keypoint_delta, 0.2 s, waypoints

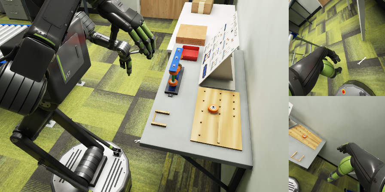R -48 316 552, 0 100 0, 96 0 -27, 96, tips 15 -12 123, 21 106 124, 4 106 125, -13 107 122, -28 104 102. L -126 855 1185, 0 98 -21, 4 -20 -98, 18, tips 15 -30 124, 24 -63 125, 7 -64 125, -10 -40 66, -22 -39 59. Base. Camera 1599, -2 67 75, 100 3 0

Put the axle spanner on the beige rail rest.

R500500500500500500500500500 L456656439503515561495497552t500500500i500500500m500500500r500500499l501500500 B500500500
